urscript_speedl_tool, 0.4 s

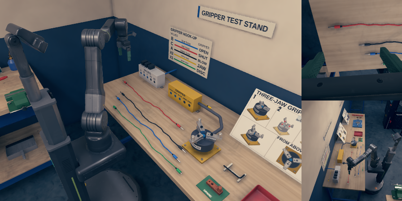R -198 642 1433, 0 100 0, 59 0 -81, 110. Base. Camera 1764, -1 59 81, 100 2 0

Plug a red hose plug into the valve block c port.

speedl(in_tool([0.002, -0.006, 0.016, 0.00, 0.01, -0.11]), a=5)
rq_move(7)
set_base([0.000, 0.000, 0.000])
